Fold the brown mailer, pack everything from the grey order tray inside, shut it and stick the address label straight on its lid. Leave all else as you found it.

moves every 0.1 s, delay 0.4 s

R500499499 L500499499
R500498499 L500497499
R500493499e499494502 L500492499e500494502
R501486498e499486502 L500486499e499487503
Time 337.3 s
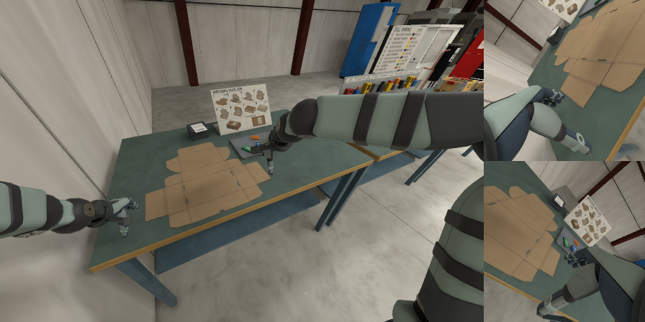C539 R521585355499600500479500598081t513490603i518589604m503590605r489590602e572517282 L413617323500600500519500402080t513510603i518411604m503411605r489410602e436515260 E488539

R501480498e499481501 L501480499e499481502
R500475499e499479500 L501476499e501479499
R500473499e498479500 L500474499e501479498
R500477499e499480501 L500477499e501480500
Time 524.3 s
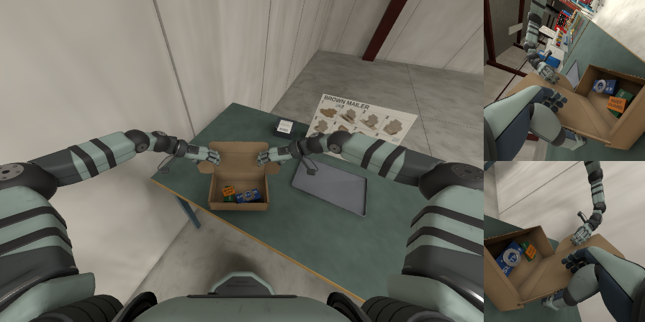C550 R527626352469592523405470494064t511499604i517576605m503576605r489576602e604568291 L471625352530593523405529509063t511500604i518425605m504424605r490424603e398566289 E500550

R517499502505502489500t501498500i500504500m500502500r500504500 L483499502505498511500
R523492507508501485500t500491500 L477493507508499515500t501495500
R521484510508500486500t499488499 L480484509508500513500
R512474506507501490500t500494499 L489473505508500510500
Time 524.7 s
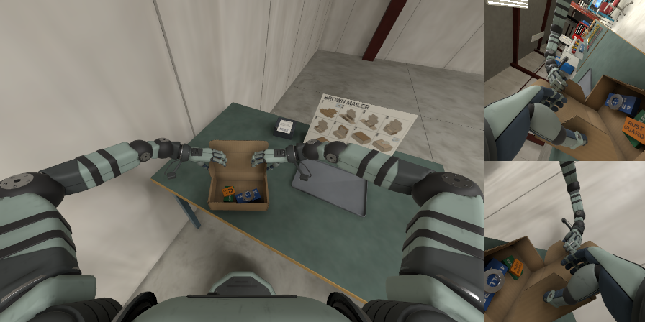C550 R520625349454587519411454495051t512508605i517570606m503573605r489572602e605574289 L478624349546587517411546506062t513499604i518425605m504424605r490424603e396573288 E500550

R504470500506501494500t500499500e502484495 L497470500507499506500t500502500
R501481497 L500481497t499503500
R500494497501500499500t500502500 L500493498
Lt499502500
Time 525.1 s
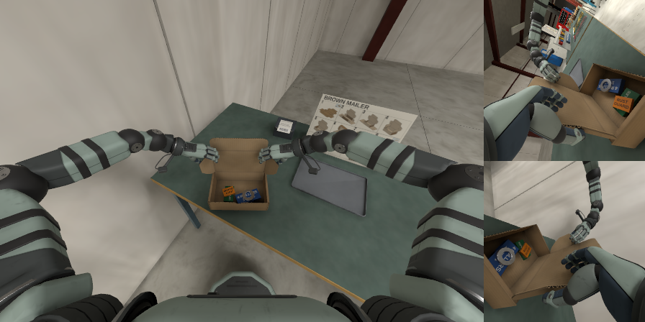C550 R530619353474592530404475493061t513501604i517575606m503575605r489576602e606563288 L469618354527592530404525509056t514493605i518425605m504424605r490424603e396562286 E500550

L501500500
hold
hold
hold
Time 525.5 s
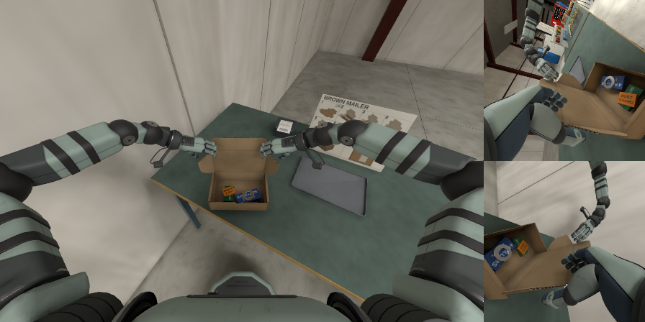C550 R530614353476591533403477493060t513502605i517575606m503575605r489576602e607561287 L469613354525591533403523509059t513496605i518425605m504424605r490424603e395559285 E500550

R499498498
hold
hold
hold
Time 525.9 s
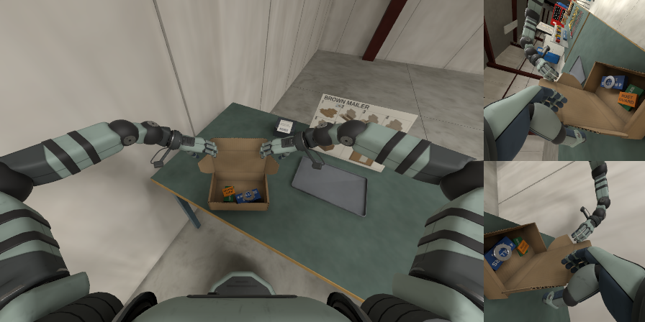C550 R530614353476591533403477493059t513503604i517575606m503575605r489576602e607561286 L469614353525591533403523509059t513497605i518425605m504424605r490424603e395559285 E500550

R504498501496502506500t500502500m500499500 L497498501495498495500t500501500i500501500m500501500
R507497503491504512500t500505500i500497500m500496500r500496500 L494497503491496489500t500497500i500504500m500504500r500503499
R508497504489505514500t500506500i500493500m500495500r500493500 L492497504490496486500t500494500i500505500m500505500r500506499
R508496504490505515500t500506500i500491500m500495500r500495500 L492497505489496486500t500490500i500505500m500505500r500509500
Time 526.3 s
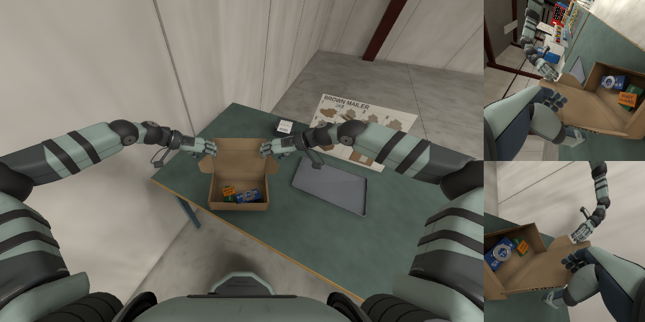C550 R530614353476591533403477493059t513503604i517575606m503575605r489576602e607561287 L469614353525591533403523509059t513497605i518425605m504424605r490424603e395559285 E500550

R508497504490504514500t500505500i500496500m500495500r500495500 L492496505489496487500t500497500i500505500m500505500r500505500
R508497504490504514500t500505500i500496500m500495500r500496500 L492497504489496487500t500497500i500505500m500505500r500505500
R508497504490505514500t500504500m500499500r500496500 L492497504489496486500t500501500i500501500m499500500
R508497503489505514500t500509499i500494499m500498499 L493497504490496486500t501489499i500505500m500502500
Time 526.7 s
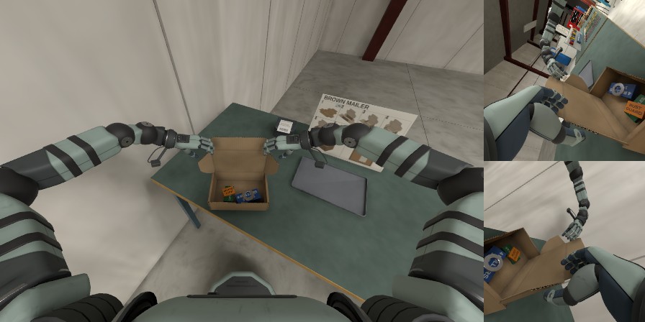C550 R532613354462590523408461502051t513508604i517571606m503571605r489571602e608565286 L467612355538590522408539500052t513493605i518428605m504428605r490428602e394563284 E500550

R507497503489504514500t501514498i500492499m500496499 L493498504490495486500t500500499i500501500m500502500
R508497503490504515500t499500500i501500500m500499500 L492498504489495486500t500498500
R508497503490505514500t499495501i500503501m500500501 L492497503489496487500
R508497504489505514500 L493497503490496487500
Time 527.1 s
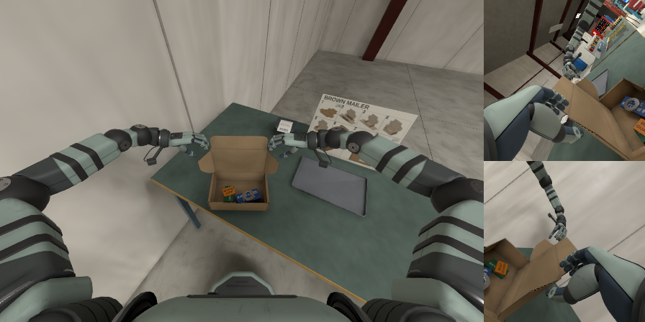C550 R535611356445583513419444516041t513513604i517566606m503567605r489567602e610572284 L464611357555583510418556487045t513490605i518433605m503432605r490434602e393570285 E500550

R507497504490505514500i500502500 L494498504490496486500
R507498503490504514500t500498500 L493498504489496486500
R507498503490504514500 L493498503489496486500
R507498503490505514500 L494498503489495487500
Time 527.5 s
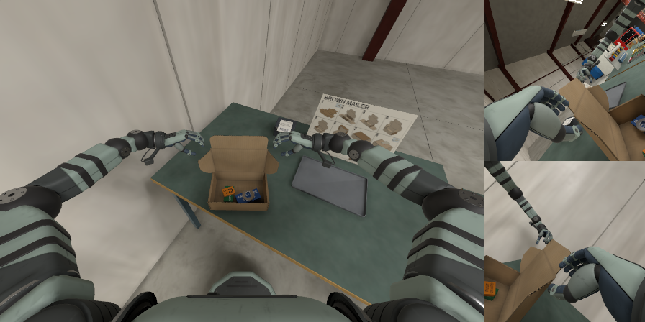C550 R538610358429570504434432531037t513516604i518564606m503566605r489566602e611580283 L461609359571571501432568471040t513487605i518434605m504434605r490434602e393579284 E500550

R506498502489505514500 L495499503489495487500
R503498502490504513500 L498499503491496488500
R490500501495502508500 L511501501495498492500
R475503500499501503500e490512506 L525503499
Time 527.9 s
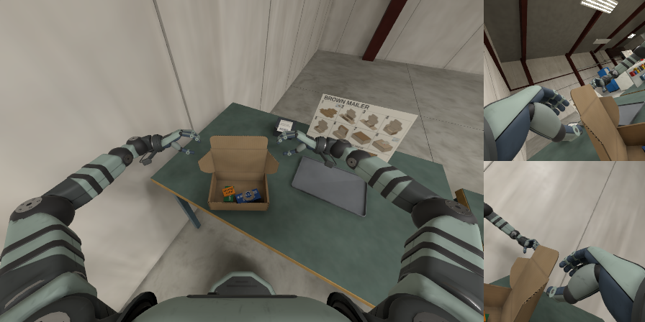C550 R541609360416554499452425546040t512513605i518565605m503566606r489566602e611588282 L458608361584554495450574455040t513487605i518434605m504434605r490434602e393588283 E500550

R468504500 L531504499
R468504499 L532504498e510508507
R468503499 L532504498
R470503498501500500500i500501500 L529504498501500500500
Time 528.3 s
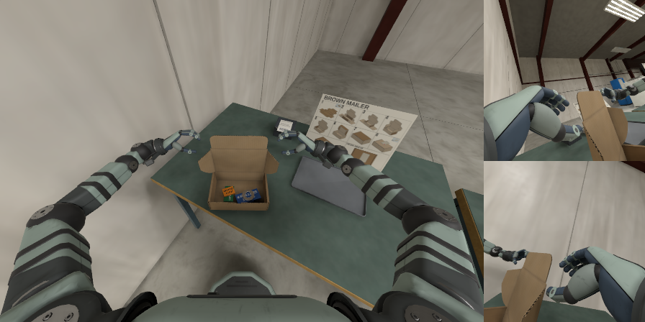C550 R539608361409540498466425556040t512513604i518565605m503566606r489566602e610595281 L461608363591540494463575445040t513487605i518434605m504434605r490434602e395595282 E500550

R480502497508500499500 L518502497508500500500
R492502497516500499500 L506501497515500500500i500501500
R497501497519499499500 L502501496519500500500
R498500496519499499500r500502500 L501501496519500500500
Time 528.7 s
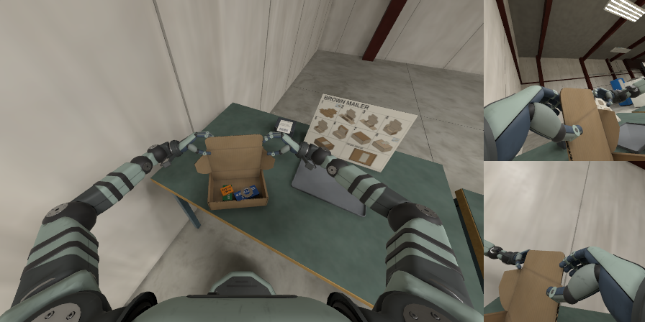C550 R525610362408540498466425557040t512513604i518565605m503566605r489566602e605599284 L475610362591540494463575445040t513487605i518434605m504434605r490434602e398598285 E500550

R498499496519500498500 L501500496519501502500
R498499496518500496500r500504500 L502500495518501504500i501501500
R497499495518499494500r500505501 L502500494518501505500
R497498494518499493500r500506501 L503500494518501506500t498500499i502502500
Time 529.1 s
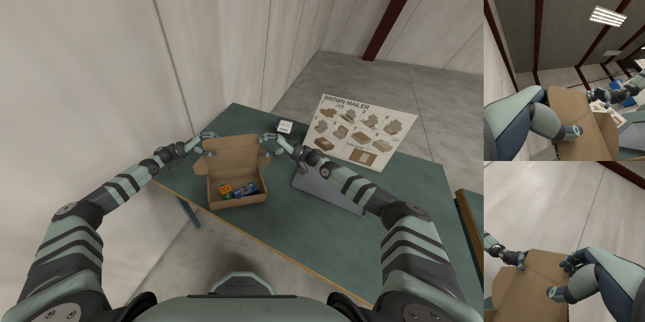C550 R522611361409541507465415538040t512513604i518566605m503566606r489563602e603600286 L478611362591540503464586463040t513487605i517434605m504434605r490434602e401600286 E500550

R496497494518499492500r500507501 L503500494518502507500t497500499
R496497494517499492500r500509501 L504500493518502508500t495500499
R495498494518499493500r500511502e501496501 L505501493519501507500
R495499494519500495500r500512502e500498501 L505503493519501505500t492499500i503503501
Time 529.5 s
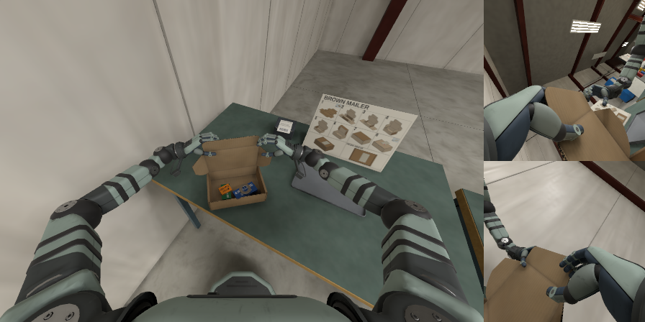C550 R521612360412543519459410514040t512513604i518566605m503566606r489561601e602599286 L478611361589543515458590487041t515487605i516433605m504434605r490434602e400599286 E500550

R495500493519500496500 L505504493519501505500t491498500
R495499493519499496500r500517502 L506504493520501505500t494495500i503503500m500502500r500503500
R494499494520499496500r500519502 L507504494520501505500t495492499i502504499r500505500
R493500494520499496500r500520502 L508505494520502505500m500503499r500505500
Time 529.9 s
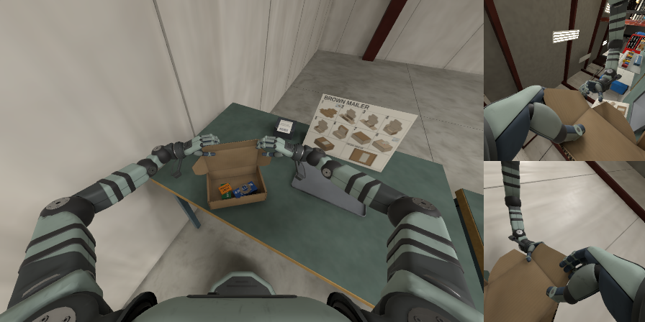C550 R521612359417546532450414492040t512513604i518566605m503566606r490556600e604595286 L478611360585545528451586510042t517489604i516434605m504434605r490434602e398595286 E500550

R493501494519497495500r500522502 L508506494520503506500i502504500r500504500
R492501494519495494500m500501499r500523502 L508507495519505506500t494494500e506498507
R491500494518494494500 L508508496519506506500
R491501495518494494500r499524502 L509508496519506507500t493498501i504503501
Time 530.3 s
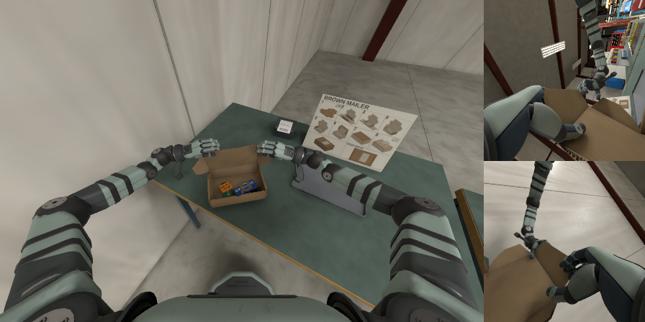C550 R521614358420539545445422469040t512513604i518566605m504565606r490556600e606594286 L478612358583539541447578533039t519487604i515434605m504436605r490437602e397593286 E500550

R491501496519494493500m499501500r499528502 L510509495519506507500t492500501i504502501m500499501
R490500495518494493500m499502501r498529501 L511509496518506508500i505503501m500500501r500499500
R490500496518494492500r498531501 L511509496518505509500t491503501i505502501m501498501r500494500
R490499497518495491500m498502501r498532501 L510509496519505510500m501498500
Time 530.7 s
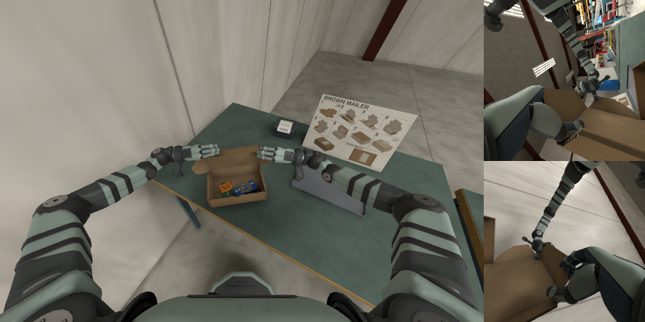C550 R521615356420531551442438448039t512513604i518566605m504565605r491556600e605592287 L478613357583530547445563556034t521483604i513434604m503437605r490440602e398592287 E500550

R490499497518497491500r497533501 L510509497519504511500t490504501i506503501m501502500r500503500
R490498497518497492500r497532501e493478511 L510509497519504511500e511478514
R490497497519498494500r496533501e490479512 L510509497519503509500m501502500e512479516
R489497498519499496500r496534500e489482512 L509509498520501508500r500503500e512481513
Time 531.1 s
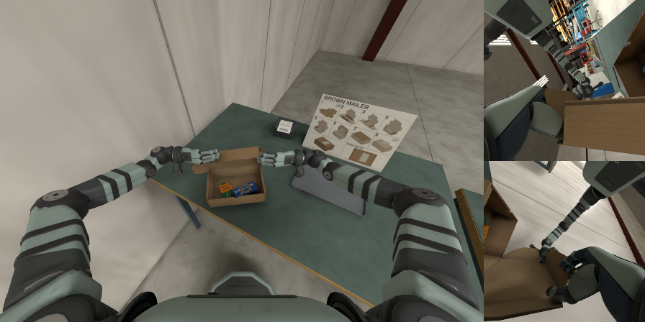C550 R522618355420525554441460430040t512513604i518566605m504566605r491556600e604589289 L477614355583523551445542572032t523480603i511434605m502436605r490437602e398589288 E500550

R490497499519499497500e488485511 L509510499521500508500e513482514
R490496499518499497500m497501499r495535500e487486511 L509509500520500508500e514483514
R490494499512499498500r495536499e491490509 L509508501513500508500
Rt500497500m497500499r494536498e493494506
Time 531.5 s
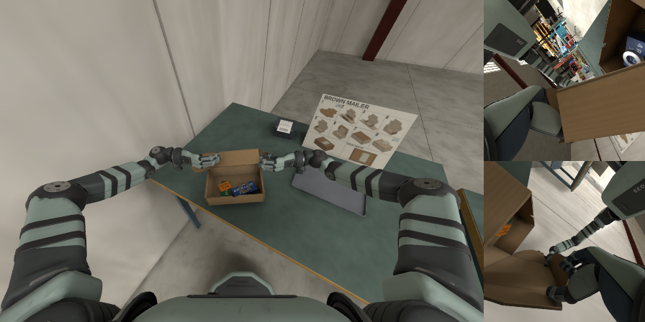C550 R522620354420517558440486422040t513514604i518566605m504566606r491557600e603582291 L477616354583514554445518581030t525478603i511434605m502437605r490441602e399584290 E500550

Rt500497500r494537498
Rm497499500
Rt500496500r493535498
R489491500496500501500m497498500 L511504502497498506500
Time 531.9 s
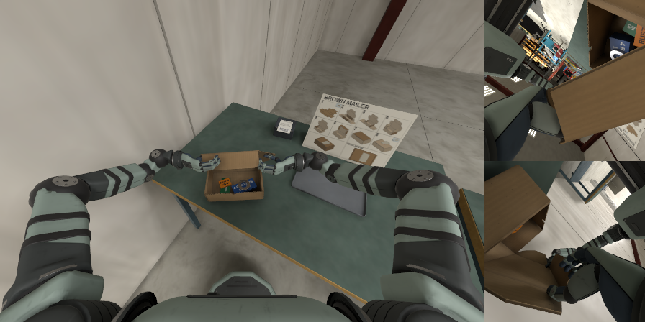C550 R522621354421507560440504420039t513515604i518566605m504567605r491559600e601577293 L477617354583503555445500583028t525476602i511433605m502437605r490442602e401581292 E500550

R488489500489501504500e493501506 L511502503490498505500e509492508
R488487500483501505500t500496501m498497500 L512501503485498504500e510494508
R488486501481501505500 L513500503483498502500t489507502
R488486501481501506500 L513500503482498502500
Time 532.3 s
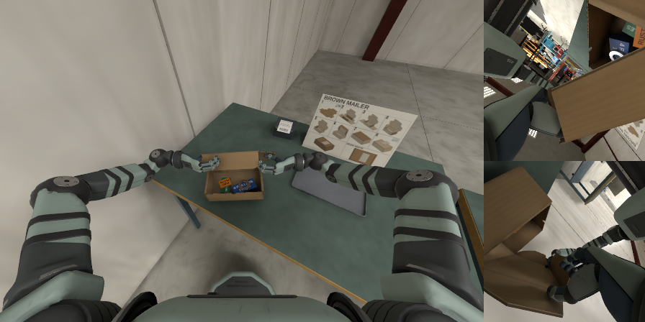C550 R522621354420508560440504420040t513514604i518566605m503567605r490561600e601577294 L477617354584503555445501584029t524476602i511434605m502437605r490442602e402582293 E500550

R488488501482501506500t499500500 L513500502482498502500
R488488501482501505500t500502499i500499500m499500500r497522501 L514499502481498501500
R488489501481501504500t500508499i500496500m501500500r500508502 L514499502481498500500
R489490501481501504500t500502500i500501500m501503501r500505502 L513498502482499500500
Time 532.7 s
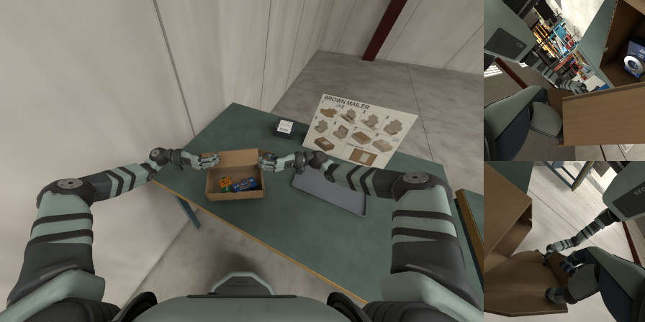C550 R522619354420517558440480423042t513510605i518566605m503565605r489562600e600580293 L477616354584513553446523581033t522481603i511434605m502437605r490442602e402584292 E500550

R490490502481500503500i500501500r500507502 L512498501482499501500
R492490502480500503500t500498500m500509502 L510497501481500501500
R493490502481500503500m499511502r499512503 L509497500481501500500
R494491502481500503500m499512502r499513503 L508497499481501500500
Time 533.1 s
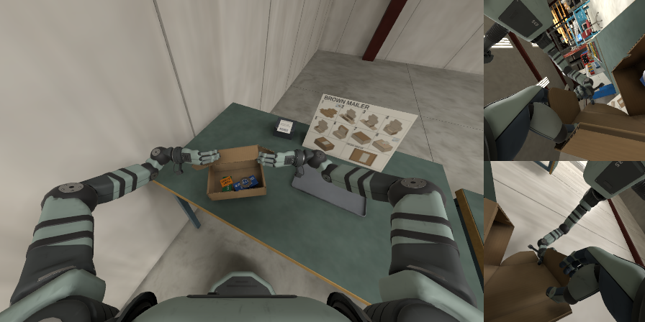C550 R521617354419525553442455432035t512514604i518564605m503560604r489561600e601584293 L477615355584523548447547570040t518488604i512434605m503437605r490442602e402588292 E500550

R494491502480500502500m499513501r499514503 L507497499481501500500
R495491502480500502500m498513501r499515503 L506497499481501500500
R496491502481500503500m498512500r499516502 L506497499481502499500
R496492502481500503500r499516502 L506497499481502499500
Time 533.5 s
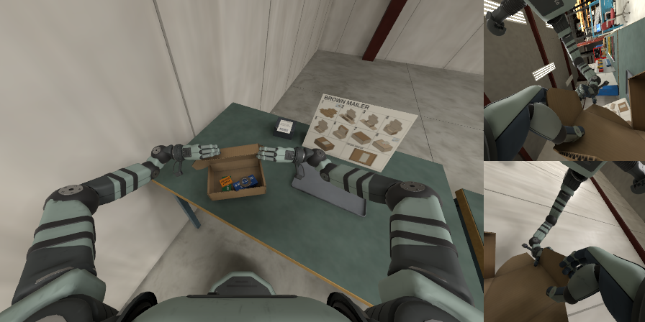C550 R521615355417534544446435447037t512513604i518565605m504559605r490560600e601587292 L478613356585533541448566554042t515490604i513434605m503437605r490442602e402590291 E500550

R497492502481500503500r500515501 L506498499481502499500
R507491501484499502500r500514501 L496497498485502499500
R523490499492499501500m497504500 L480496498492502500500
R538490499497500500500m499499500r500505500 L464493499497501501500
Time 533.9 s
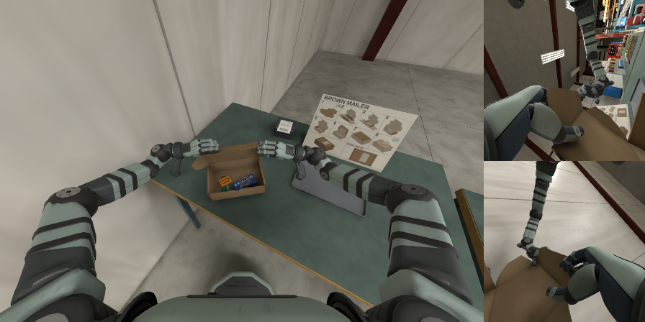C550 R521613356415541534449420469041t512513604i518565605m504568606r489565602e601589291 L478611357586540530451581533040t514489604i514434605m503437605r490442602e402591290 E500550

R543491498m500495500r500493500 L457491499t500501500i501500500m500498500r500492500
R534493497m501493500r500490500 L466494498t500502500i501499500m500497500
R516497498r500491499 L483497499m500497500r500493500
Rm501497500r500494499
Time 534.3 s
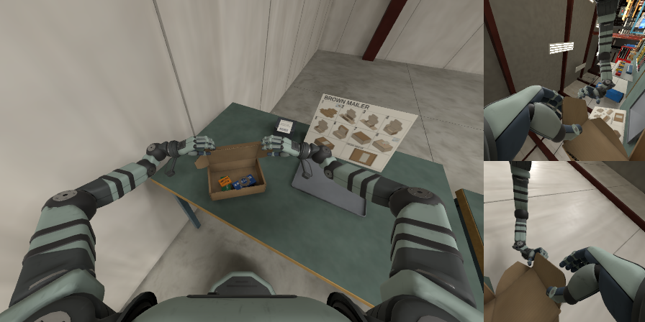C550 R528610356414543525452414483044t512513604i518565605m502573605r489579603e603589289 L471609357587544521453586519036t513485605i517435606m503438605r490442602e400592289 E500550

L501499499
hold
hold
hold
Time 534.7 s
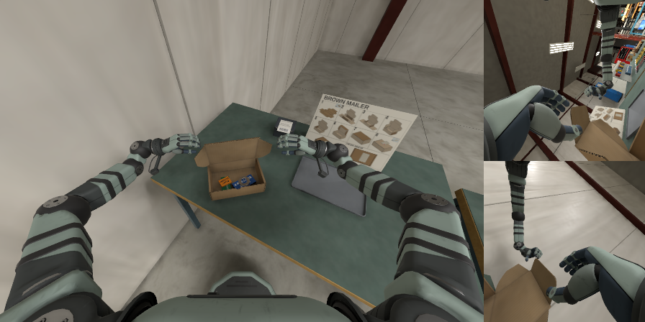C550 R539607356414544525451414484041t512513604i518565605m503567605r489569603e607590286 L460607358587544521452586519039t513487605i518435606m503435605r490435602e398593287 E500550

R496506498498500493500e502491501 L503504492497498506500
R492512498496500486500 L504511485494495513500
R492514496496500484500 L503513482493494515500e480464486
R492514496496500484500 L503514482493494515500
